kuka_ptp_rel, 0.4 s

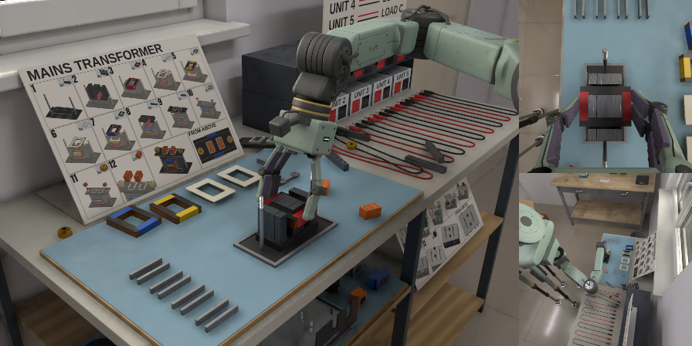R joints 41 91 -85 131 -89 73 8, 567 231 78, 5 34 -94, 99 -14 0, 78. Torso joints 581. Base. Camera 168 894 512, 51 -74 -44, -83 -56 0

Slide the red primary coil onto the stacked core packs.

PTP_REL {A1 0.12, A2 -1.19, A3 -2.86, A4 0.31, A5 -2.82, A6 -1.36, A7 0.15}
GRIP(68.8)
